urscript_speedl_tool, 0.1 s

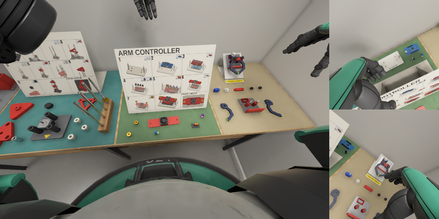R 433 213 314, 0 100 0, -9 0 100, 96, tips 15 -12 123, 21 106 124, 4 106 125, -13 107 122, -28 104 102. L -38 143 482, 29 84 -45, 9 -49 -86, 57, tips 15 -12 124, 21 -83 126, 4 -84 125, -12 -85 122, -27 -83 111. Base. Head -6 56. Camera 1366, 0 85 52, 100 0 0

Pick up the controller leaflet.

speedl(in_tool([0.000, 0.000, 0.000, 0.00, 0.00, 0.00]), a=5) # right
rq_move(0) # right
set_thumb([0.000, 0.000, 0.000]) # right
set_index([0.000, 0.000, 0.000]) # right
set_middle([0.000, 0.000, 0.000]) # right
set_ring([0.000, 0.000, 0.000]) # right
set_little([0.000, 0.000, 0.000]) # right
speedl(in_tool([-0.006, -0.069, 0.160, 0.00, 0.00, 0.00]), a=5) # left
rq_move(98) # left
set_thumb([0.000, 0.000, 0.000]) # left
set_index([0.000, 0.000, 0.000]) # left
set_middle([0.000, 0.000, 0.000]) # left
set_ring([0.000, 0.000, 0.000]) # left
set_little([0.000, 0.000, 0.000]) # left
set_base([0.000, 0.000, 0.00])
set_head([0.00, 0.00])
